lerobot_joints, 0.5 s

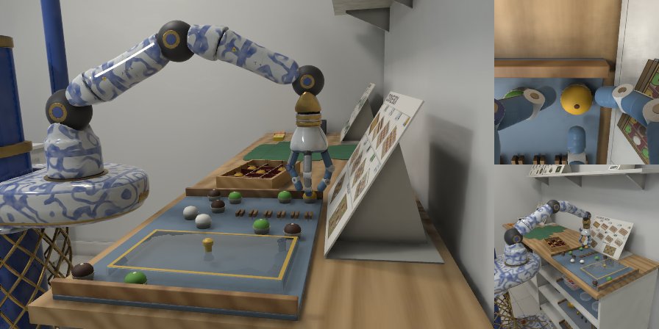R joints -2 56 -2 59 2 64 32, 669 14 46, 0 0 -100, 85 -52 0, 42, tips 0 -30 146, 24 14 146, -25 14 146. Torso joints 505. Base. Camera 729 -1019 307, -20 96 -19, 98 19 -4
{"j1.pos": -2.3, "j2.pos": 56.1, "j3.pos": -2.0, "j4.pos": 59.2, "j5.pos": 1.8, "j6.pos": 64.4, "j7.pos": 32.1, "grip.pos": 29, "thumb_x.pos": 0.0, "thumb_y.pos": -29.6, "thumb_z.pos": 146.3, "index_x.pos": 24.3, "index_y.pos": 13.9, "index_z.pos": 146.4, "middle_x.pos": -24.9, "middle_y.pos": 14.5, "middle_z.pos": 146.4, "t1.pos": 504.7, "forward.pos": 0.0, "left.pos": 0.0, "turn_left.pos": 0.0}

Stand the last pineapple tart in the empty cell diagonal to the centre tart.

{"j1.pos": -2.3, "j2.pos": 56.7, "j3.pos": -2.0, "j4.pos": 59.7, "j5.pos": 1.8, "j6.pos": 63.4, "j7.pos": 32.0, "grip.pos": 30, "thumb_x.pos": 0.0, "thumb_y.pos": -29.5, "thumb_z.pos": 146.5, "index_x.pos": 25.0, "index_y.pos": 14.3, "index_z.pos": 146.2, "middle_x.pos": -25.9, "middle_y.pos": 15.1, "middle_z.pos": 146.4, "t1.pos": 504.6, "forward.pos": 0.1, "left.pos": -0.2, "turn_left.pos": 0.0}
